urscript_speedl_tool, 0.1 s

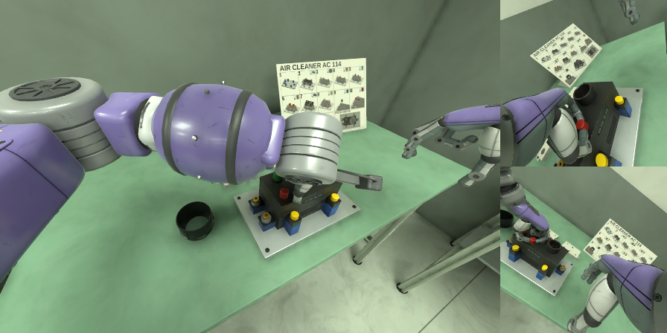R 349 216 252, 0 100 0, -44 0 90, 75, tips 15 2 124, 24 92 125, 6 91 125, -10 40 66. L 110 314 271, 1 100 3, -25 3 -97, 5, tips 16 -33 106, 19 -60 107, 6 -45 63, -10 -43 56. Base. Head 0 41. Camera 1268, 0 66 75, 100 0 0

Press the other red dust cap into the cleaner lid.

speedl(in_tool([0.000, 0.000, 0.000, 0.00, 0.00, 0.00]), a=5) # right
rq_move(57) # right
set_thumb([0.000, 0.000, 0.000]) # right
set_index([0.000, 0.000, 0.000]) # right
set_middle([0.000, 0.000, 0.000]) # right
set_ring([0.000, 0.000, 0.000]) # right
speedl(in_tool([0.000, 0.000, 0.000, 0.00, 0.00, 0.00]), a=5) # left
rq_move(255) # left
set_thumb([0.000, 0.000, 0.000]) # left
set_index([0.000, 0.000, 0.000]) # left
set_middle([0.000, 0.000, 0.000]) # left
set_ring([0.000, 0.000, 0.000]) # left
set_base([0.000, 0.000, 0.00])
set_head([0.00, 0.00])
